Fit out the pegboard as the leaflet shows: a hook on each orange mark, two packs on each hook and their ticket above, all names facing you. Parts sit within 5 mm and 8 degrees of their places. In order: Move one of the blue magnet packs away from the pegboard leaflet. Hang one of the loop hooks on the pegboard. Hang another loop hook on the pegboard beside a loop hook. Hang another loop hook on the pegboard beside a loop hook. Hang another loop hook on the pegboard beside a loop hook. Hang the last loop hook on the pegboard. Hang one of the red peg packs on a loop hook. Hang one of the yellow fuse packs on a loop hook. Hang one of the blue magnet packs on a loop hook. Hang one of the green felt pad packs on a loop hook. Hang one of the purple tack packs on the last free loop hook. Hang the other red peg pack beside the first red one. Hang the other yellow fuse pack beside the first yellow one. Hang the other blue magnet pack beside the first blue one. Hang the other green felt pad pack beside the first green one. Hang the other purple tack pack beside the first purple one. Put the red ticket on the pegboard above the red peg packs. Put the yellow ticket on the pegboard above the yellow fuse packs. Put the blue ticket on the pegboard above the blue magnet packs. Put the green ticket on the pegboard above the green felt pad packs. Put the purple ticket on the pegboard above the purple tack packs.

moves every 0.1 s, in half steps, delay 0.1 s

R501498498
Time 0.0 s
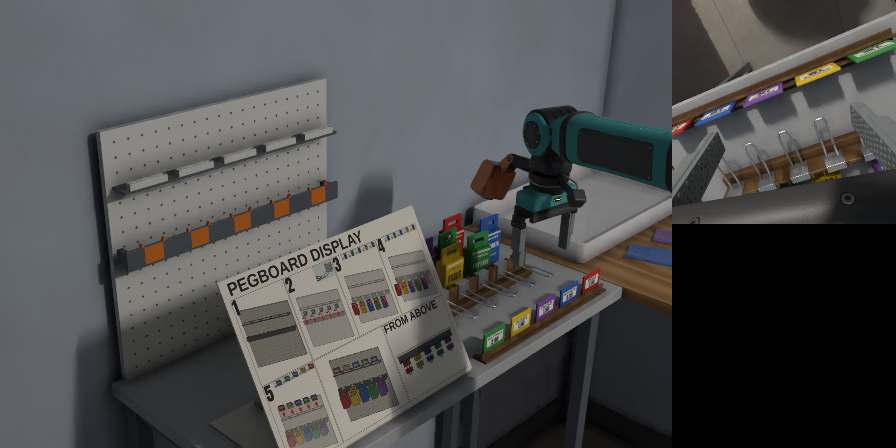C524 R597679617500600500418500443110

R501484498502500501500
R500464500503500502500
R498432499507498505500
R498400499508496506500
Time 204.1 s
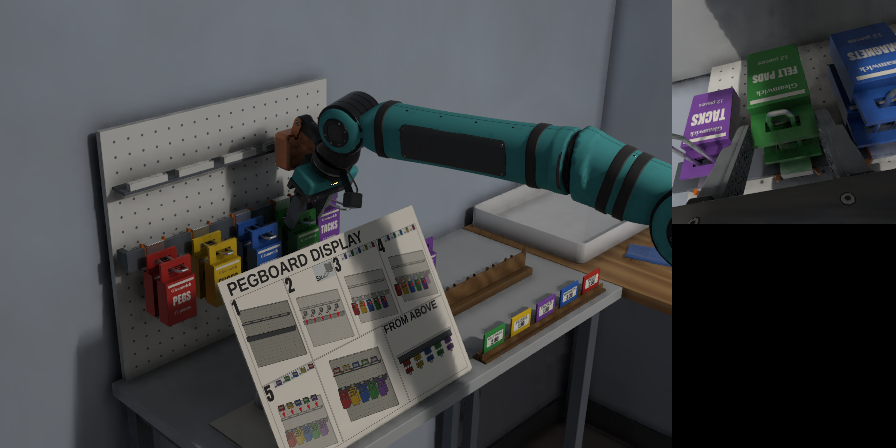C524 R489659612465586537428501430054

hold
hold
hold
R507488496
R514472488
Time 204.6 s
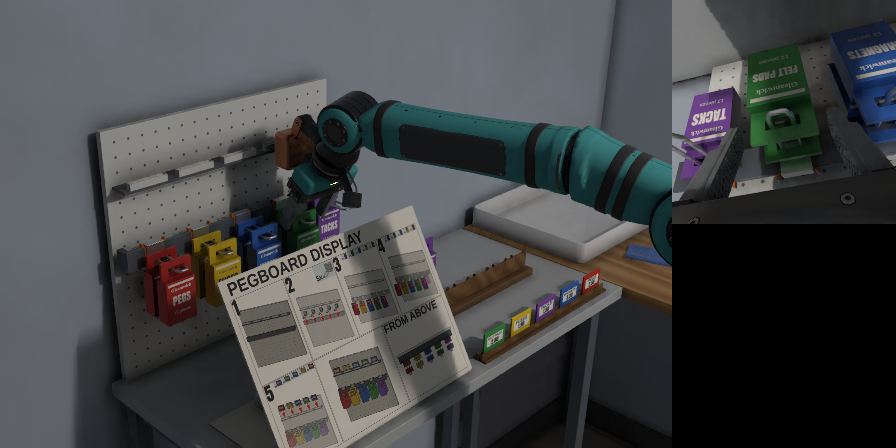C524 R489658612466586537428501431073

R528454482
R543440481
R566446491
R591464512
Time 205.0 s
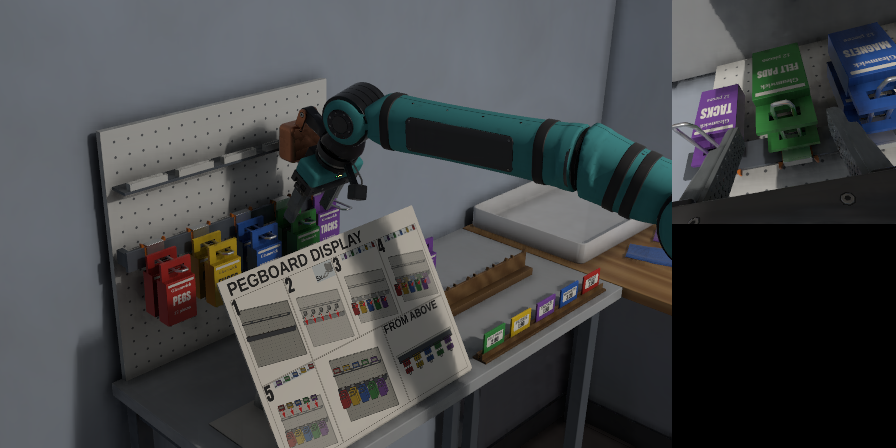C524 R491655611466586537428501431073

R611490534
R623512554
R626530565
R623540574
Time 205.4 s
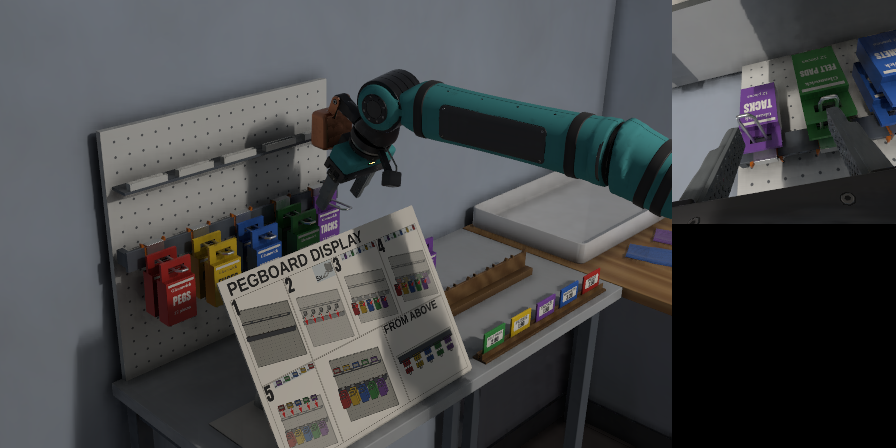C524 R507650614465586537428500431073

R618548580
R612552585
R606558591500502500500
R601560594
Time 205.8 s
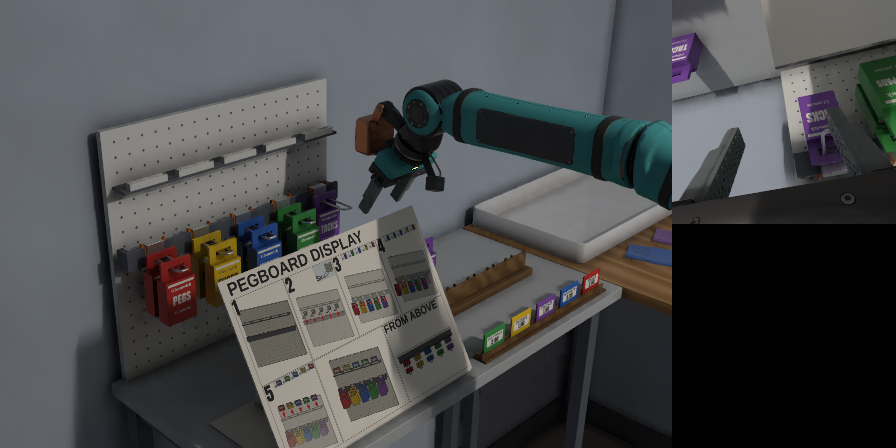C524 R525657626465586537428500431073

R598566594
R594570593
R586574587
R574572576
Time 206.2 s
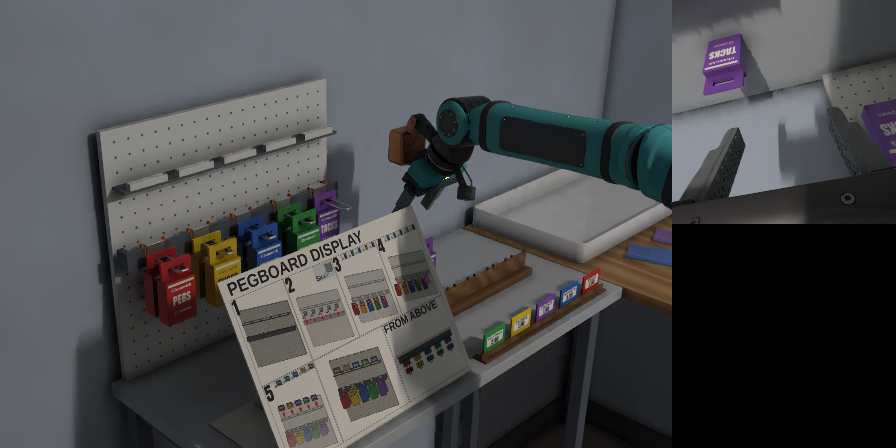C524 R541668641465586537427500431073

R559564559
R544552541
R528536526
hold
